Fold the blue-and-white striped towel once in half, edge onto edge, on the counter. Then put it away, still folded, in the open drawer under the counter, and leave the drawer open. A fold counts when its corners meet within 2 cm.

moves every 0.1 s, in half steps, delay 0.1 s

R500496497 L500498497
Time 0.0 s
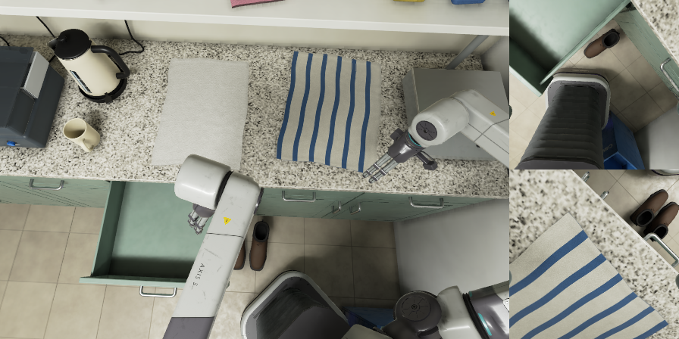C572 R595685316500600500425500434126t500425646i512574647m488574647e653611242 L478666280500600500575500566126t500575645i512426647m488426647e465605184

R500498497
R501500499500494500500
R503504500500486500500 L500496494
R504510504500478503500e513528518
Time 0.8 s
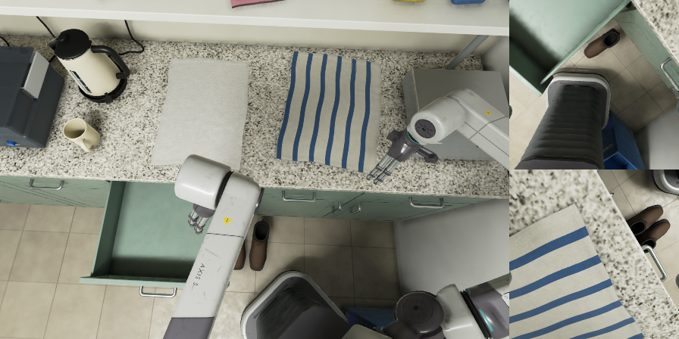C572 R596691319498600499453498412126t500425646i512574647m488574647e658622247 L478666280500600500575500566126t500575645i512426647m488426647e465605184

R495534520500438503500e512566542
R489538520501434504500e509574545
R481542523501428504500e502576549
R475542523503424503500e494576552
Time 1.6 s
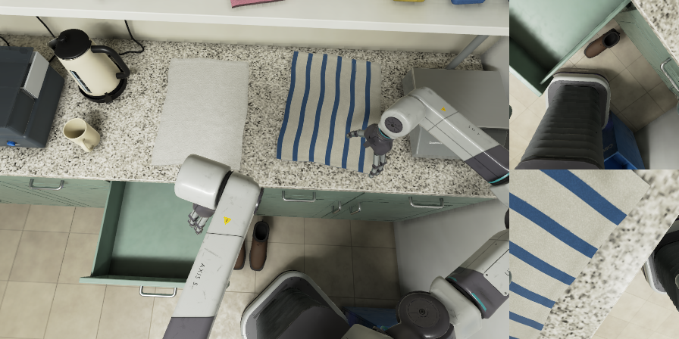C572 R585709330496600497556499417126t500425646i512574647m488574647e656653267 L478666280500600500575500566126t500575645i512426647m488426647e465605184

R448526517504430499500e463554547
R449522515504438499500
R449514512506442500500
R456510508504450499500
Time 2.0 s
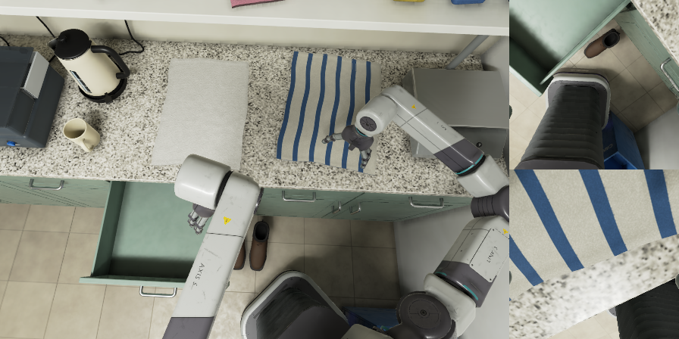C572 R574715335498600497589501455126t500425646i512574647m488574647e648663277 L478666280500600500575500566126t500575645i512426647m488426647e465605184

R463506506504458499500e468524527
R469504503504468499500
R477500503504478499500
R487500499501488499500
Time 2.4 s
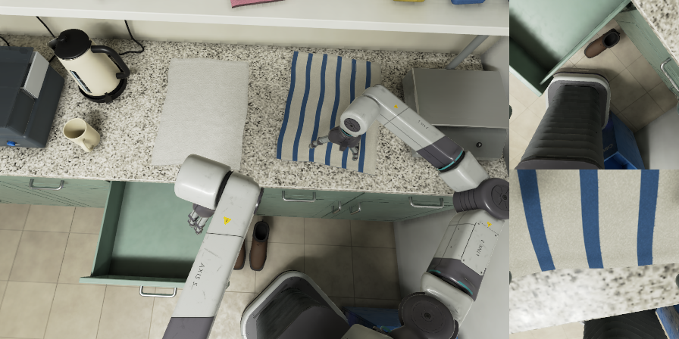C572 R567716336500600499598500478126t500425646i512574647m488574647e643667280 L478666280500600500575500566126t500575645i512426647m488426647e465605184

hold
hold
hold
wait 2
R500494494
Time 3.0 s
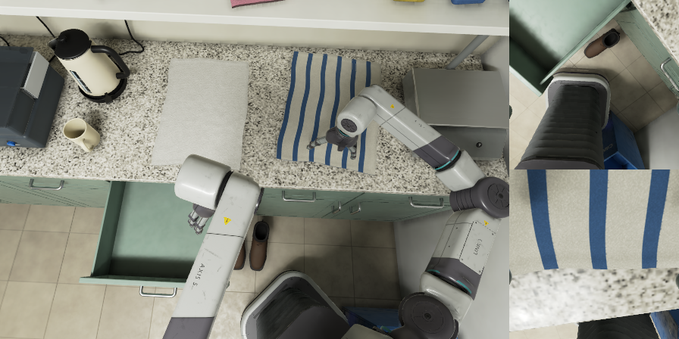C572 R566716336500600500598500481126t500425646i512574647m488574647e642668281 L478666280500600500575500566126t500575645i512426647m488426647e465605184

hold
hold
hold
R501514496
R501532496
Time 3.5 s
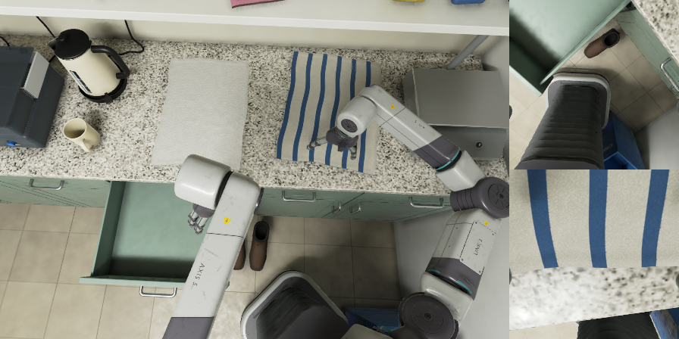C572 R566716336500600500598500481126t500425646i512574647m488574647e642667281 L478666280500600500575500566126t500575645i512426647m488426647e465605184

R500544497
R500544497
R500540497
R500530497
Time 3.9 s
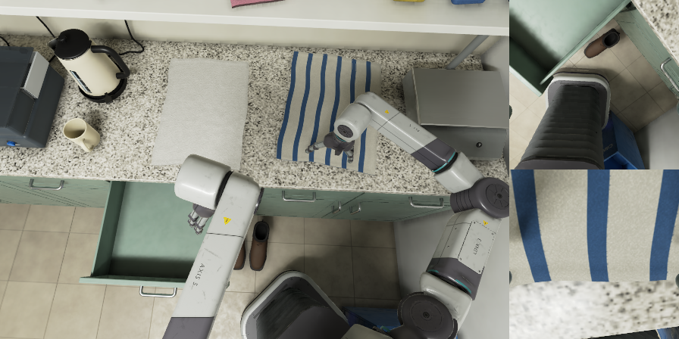C572 R566727336500600500598500481126t500425646i512574647m488574647e643669281 L478666280500600500575500566126t500575645i512426647m488426647e465605184

R500522497
R501516493503498500500
R507508476501494501500
R513508457500490500500
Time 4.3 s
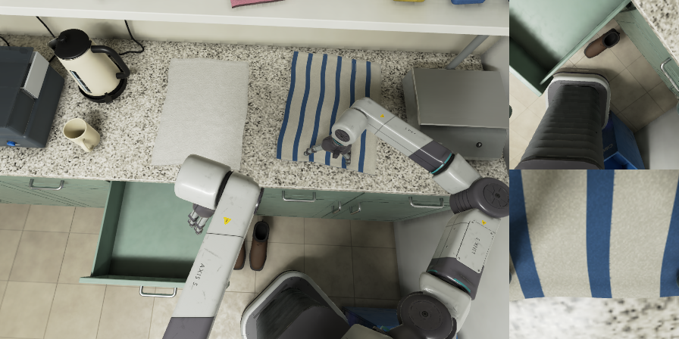C572 R566731336500600500598500482126t500425645i512574647m488574646e643669280 L478666280500600500575500566126t500575645i512426647m488426647e465605184

R517506447500486500500
R519506443499484501500
R517506447499486501500
R515506456499488501500t500502501
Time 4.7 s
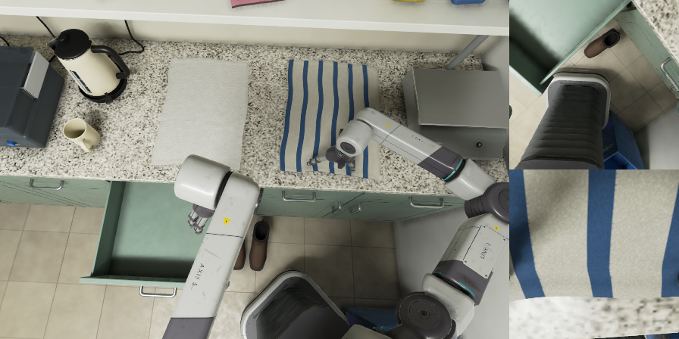C572 R569731326500600501600500491126t500424645i512574646m488575646e649663276 L478666280500600500575500566126t500575645i512426647m488426647e465605184

R508506472m500498501
R503506486497498500500
hold
hold
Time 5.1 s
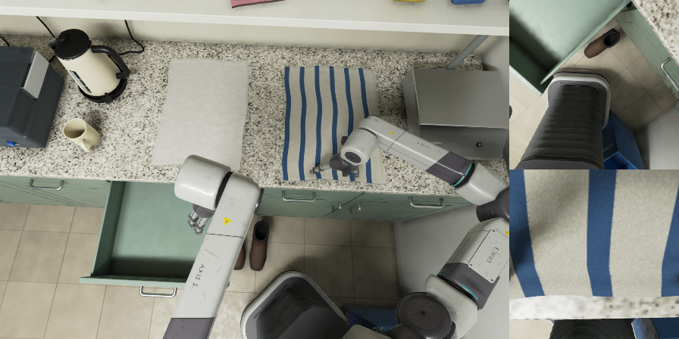C572 R571731321500600501600500497126t500424645i512574646m488575646e652660273 L478666280500600500575500566126t500575645i512426647m488426647e465605184

R501482493t500504501i500496501m500495501 L482504513507514504500t500497500i500503500m500503500
R504456499500500500500t500509500i500491500m500490500 L464512529514528511500t500492500i500509500m500509500
R510442521506500500500t500512500i500488500m500488500 L455516538519536515500t500488500i500512500m500512500
R524440545511500497500t500510499i500489499m500489499 L454516542520540517500t500489500i500511500m500511500e489516512
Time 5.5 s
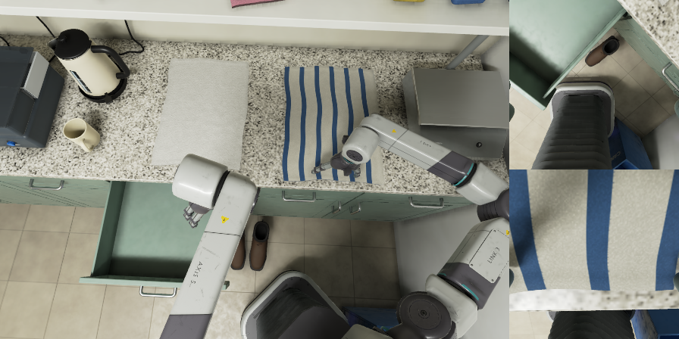C572 R572725322500600501600500497120t500431646i512568647m488568647e652659272 L473668285495600507583500555121t500570646i512432647m488432647e463607185

R537452569518500495500t500508500i500489500m500489500 L451516548520544519500t500491500i500511500m500511500e492516509
R543466585521498495500t500507500i500489500m500489500 L451516550522550524500t500493500i500511500m500511500
R546474594523498494500t500506500i500488500m500488500 L452514553522554526500t500495500i500511500m500511500
R547476595523500494500t500506500i500488500m500488500 L452512553520556531500t500495500i500511500m500511500
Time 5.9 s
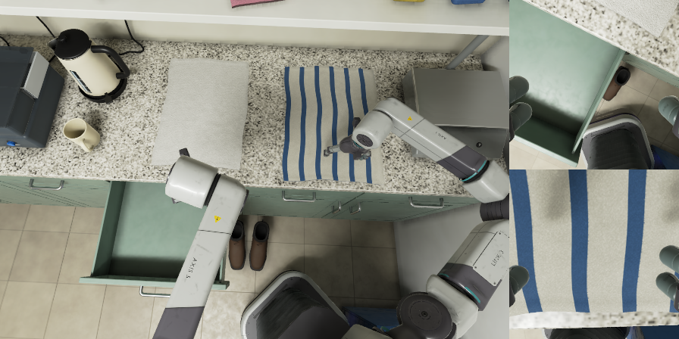C572 R579717336503599512600498497099t500440646i512556647m488556647e652658272 L463671295487597522596507528098t500559646i512444647m488444647e461609186

R546478591524500495500t500507500i500488500m500488500 L456508555522558535500t500494500i500511500m500511500e486516506
R546480591524498495500t500507500i500488500m500488500 L461506555522562538500t500492500i500511500m500511500e487514504
R549486594524498495500t500508500i500488500m500488500 L466502553522564543500t500491500i500512500m500512500e485516505
R547492595524500495500t500509500i500488500m500488500 L470500552522566546500t500491500i500512500m500512500e485516505
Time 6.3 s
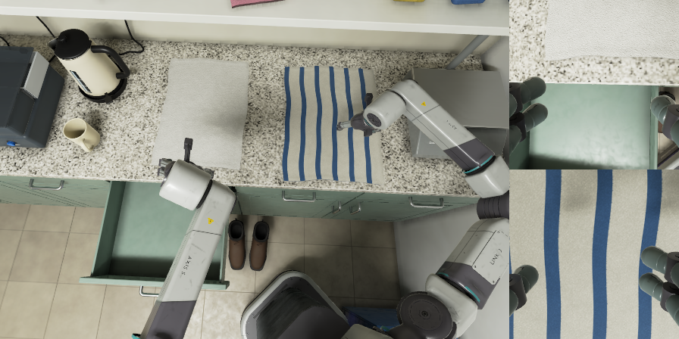C572 R591713361506595530600494497074t500449646i512541647m488540647e651660274 L452674310477585547592535482076t500551646i512458647m488458647e456614186

R546498594523500494500t500509500i500488500m500488500 L478498549521566551500t500491500i500511500m500511500e486514500
R547502595521500495500t500509500i500495500m500495500 L485496544521568556500t500491500i500505500m500505500e473524502
R547506595521500495500t500509500i500495500m500495500 L495496540521568562500t500491500i500504500m500504500e458538498
R546510594521500495500t500512500i500496500m500497500 L502494532521566565500t500489500e445554497
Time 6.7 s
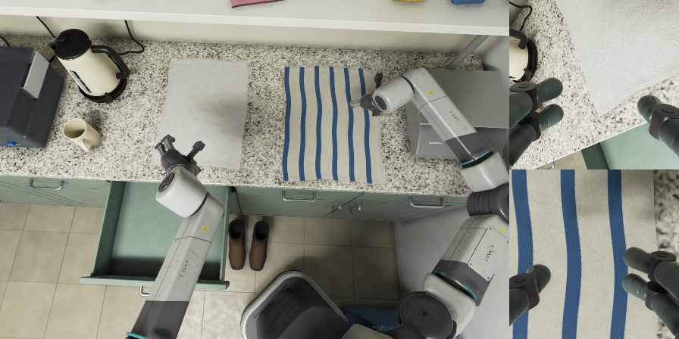C572 R601713383510589544600491496053t500459646i512530647m488529647e647664278 L448673322477567571552570451055t500541646i512469647m488469647e449618185

R544514595521498495500t500512500 L510494524521566570500t500498499i500505499m500505499e446556495
R544516595521498495500t500505499i500495499m500495499 L519494515523564572500t500490498i500510498m500510498e449556493
R544518590520500494500t500513496i500488497m500488497 L530498506523560575500t500496500i500501500m500501500e446570493
R540514583518500495500t500503500i500499500m500499500 L535500498524558579500t500491498i500504499m500504499e448578494
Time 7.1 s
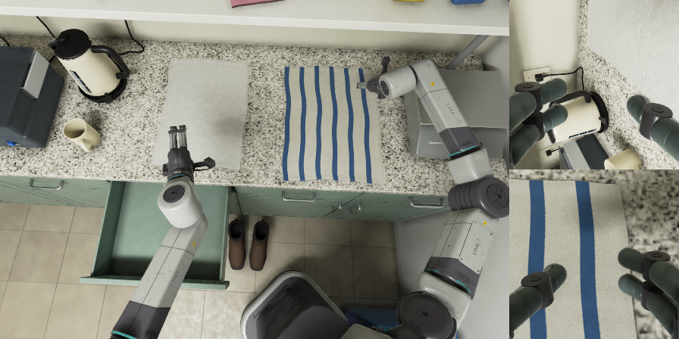C572 R612717404512582556599488495038t500470646i512525646m488525646e638671284 L452672328487544589483587454040t500532645i512475646m488475646e438629183

R531510563516500498500i500503501m500503501e451516528 L539506488524556582500t500500501i500495501m500495501e449582490
R518506539511500497500 L545510479526554583500e456582485
R509496517 L552512469527552584500e460588484
R501500501 L554526461526550586500t500501500e464594482
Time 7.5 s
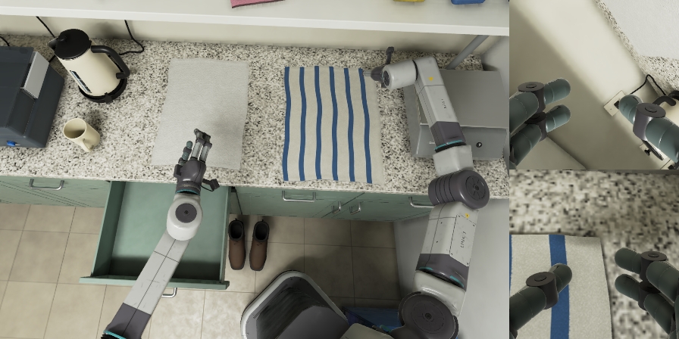C572 R618719417514577563599487494034t500474646i512525647m488525647e632673288 L460673327502526596427566483039t500529645i512473646m488473646e430641180

R500496497 L556526456527546584500e471594481
L556536451528544583500e476600479
L556544445530542581500
L555550442530540581500
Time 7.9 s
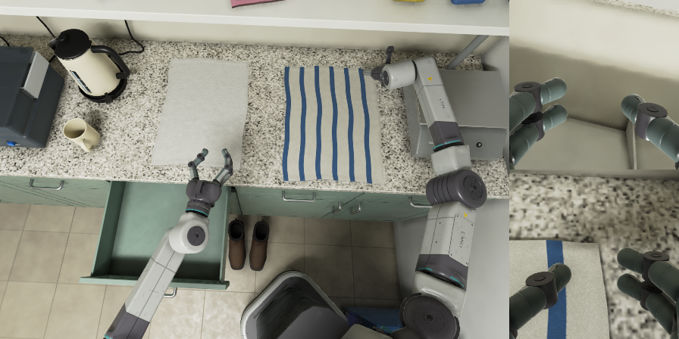C572 R618720417514576563599486494036t500473646i512526647m488526647e631673288 L475682316526515595404498527042t500530645i512471647m488471647e422664173

L553554440530538579500
L547558437528536574500
L544564434528536574500
L543566436528534572500
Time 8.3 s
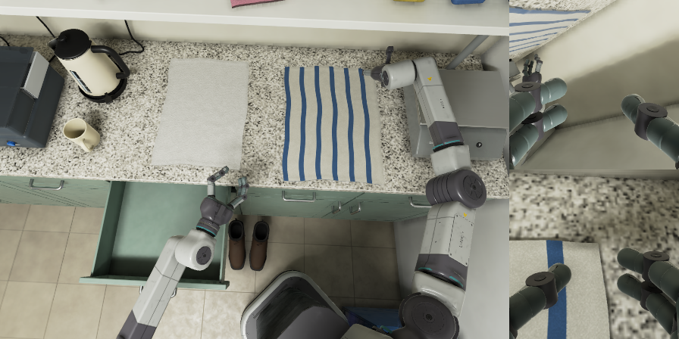C572 R618720418514576563599486494036t500473646i512526647m488526647e631673288 L487696303544516589434439544042t500530645i512471647m488471647e422690164

L538568437527532565500
L534568439524532562500
L527566443522530558500
L523562447521528553500
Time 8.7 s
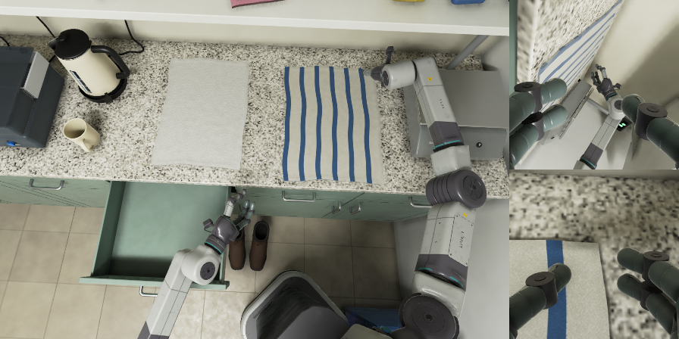C572 R618720418514576563599486494036t500473646i512526647m488526647e631673288 L494710291553523581477412541042t500530645i512471647m488471647e424702157

L520560450518526548500
L513550457515522539500
L507530473509512525500
L501508490503504508500
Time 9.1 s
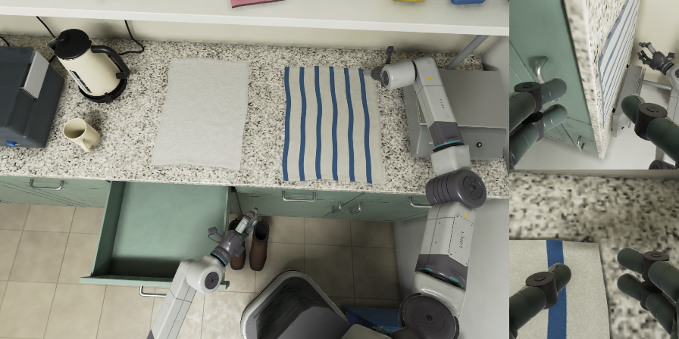C572 R618720418514576563599486494036t500473646i512526647m488526647e631673288 L499725280558534574520406527042t500530645i512471647m488471647e425707151

hold
hold
hold
hold
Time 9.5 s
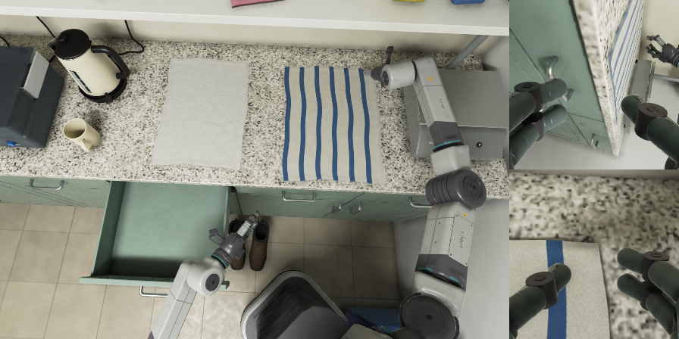C572 R618720418514576563599486494036t500473646i512526647m488526647e631673288 L499725280558534574521406527042t500530645i512471647m488471647e425707151

L501494496
R500492497 L500492494
hold
R499494496501500501500
hold
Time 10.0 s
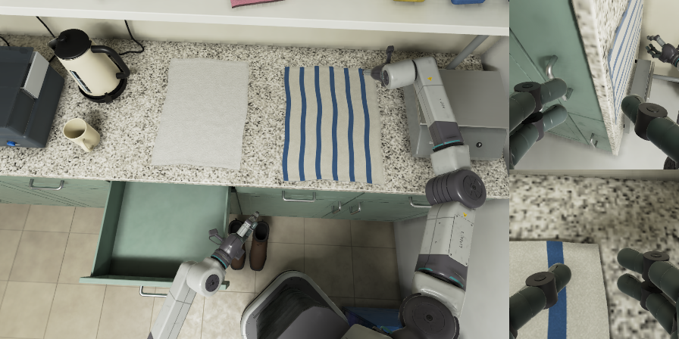C572 R618720418514576563599486494036t500473646i512526647m488526647e631673288 L499725279558534574521406527042t500530645i512471647m488471647e424706151

R501496496
R501504504
R503518517
R502530527
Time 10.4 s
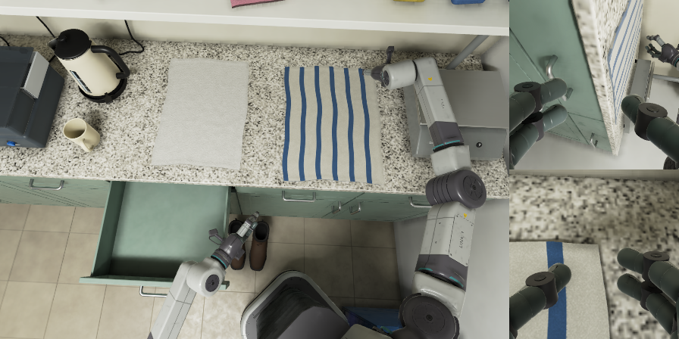C572 R618721419514576564599487494036t500473646i512526647m488526647e628674289 L499725279558534574521406527042t500530645i512471647m488471647e424706151

R502534527
R502532518501500499500
R500524506
R500516497 L501496496
